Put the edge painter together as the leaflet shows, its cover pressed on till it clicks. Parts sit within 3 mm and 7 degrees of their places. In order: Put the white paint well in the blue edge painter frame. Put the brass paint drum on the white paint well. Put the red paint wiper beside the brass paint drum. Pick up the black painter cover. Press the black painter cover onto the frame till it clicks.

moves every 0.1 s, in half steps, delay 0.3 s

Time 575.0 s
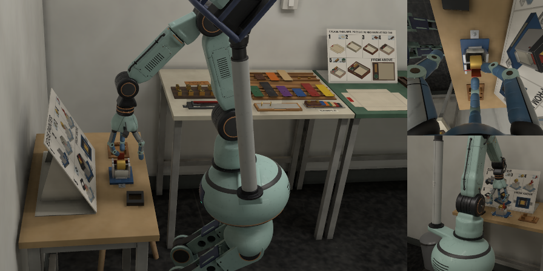C528 R447747670496600501405496531060t500428647i518511647m481511646e512627687

R517524430499468498500
R515524430500470498500
R515522430500474498500
R514516444499482498500
R511512462498492500500
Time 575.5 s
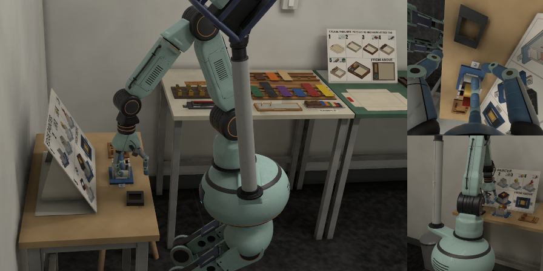C528 R451754650499600500400499501060t500428647i518511647m481511646e505630681

R507506481498498500500
hold
R500500500
hold
R500502500t500497500
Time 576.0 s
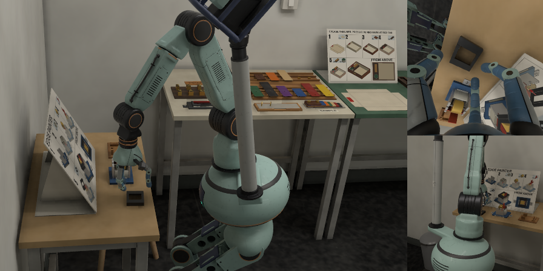C528 R455758637500600501401500487060t500428647i518511647m481511646e501632675

R500510500
R500522500
R500530500
R500534502
R500532500
